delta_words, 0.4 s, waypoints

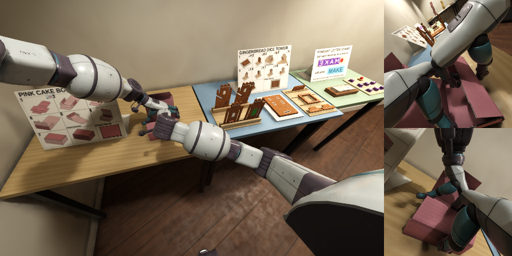R -146 588 517, -4 96 26, -13 -26 96, 44, tips 21 4 153, 30 70 154, 6 67 152. L -176 605 570, -4 100 -2, -94 -4 -35, 119, tips 22 44 131, 30 -157 134, 5 -152 139. Base. Camera 642, 0 76 65, 100 0 0

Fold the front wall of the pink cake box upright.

R right 13 up 20 near 22 tipaway 9 cw 4 tipleft 1 close 7t500502500i499492498m500496498 L down 5 near 1 tipright 1t501495504i500504503m501500500 B500500500
